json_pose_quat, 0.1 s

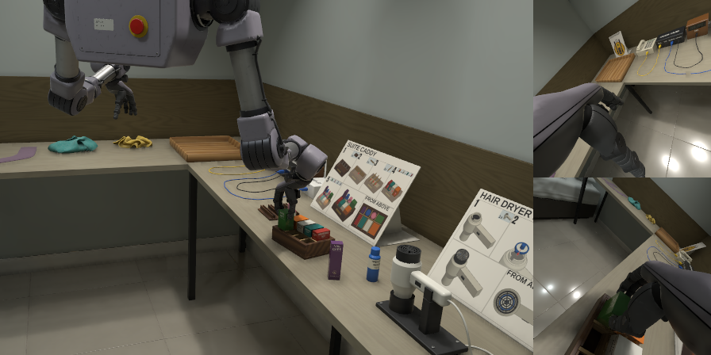R 406 -281 101, -1 -2 -100, 62 78 -2, 36, tips 15 20 124, 23 71 125, 5 70 125, -12 43 55, -28 40 51. L 593 425 327, 0 0 -100, -100 0 0, 96, tips 15 12 123, 26 -105 124, 5 -106 125, -16 -106 122, -40 -102 103. Base. Camera -1123 -677 668, 92 28 -28, 31 -95 5
{"right": {"position": [0.406, -0.281, 0.101], "rotation": [0.001, -0.328, -0.944, 0.012], "gripper": 0.036, "thumb": [0.015, 0.020, 0.124], "index": [0.023, 0.071, 0.125], "middle": [0.005, 0.070, 0.125], "ring": [-0.012, 0.043, 0.055], "little": [-0.028, 0.040, 0.051]}, "left": {"position": [0.593, 0.425, 0.327], "rotation": [0.000, -0.707, 0.707, 0.000], "gripper": 0.096, "thumb": [0.015, 0.012, 0.123], "index": [0.026, -0.105, 0.124], "middle": [0.005, -0.106, 0.125], "ring": [-0.016, -0.106, 0.122], "little": [-0.040, -0.102, 0.103]}, "base": [0.000, 0.000, 0.000]}

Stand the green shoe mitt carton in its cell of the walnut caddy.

{"right": {"position": [0.406, -0.282, 0.100], "rotation": [0.000, -0.328, -0.944, 0.013], "gripper": 0.021, "thumb": [0.017, 0.039, 0.120], "index": [0.022, 0.062, 0.123], "middle": [0.005, 0.060, 0.122], "ring": [-0.012, 0.042, 0.056], "little": [-0.027, 0.040, 0.051]}}
